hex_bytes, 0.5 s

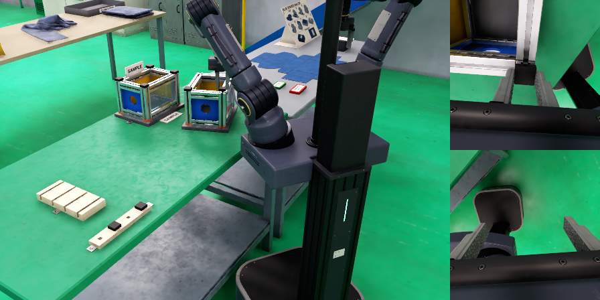R 463 537 1844, 0 100 0, 92 0 38, 110. L -12 683 1778, 0 100 0, 98 0 -19, 29. Base. Camera 888, 0 49 87, 100 0 0

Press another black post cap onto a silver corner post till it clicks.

7FC8037FF8008008000008018008C3800800800D1A800800800
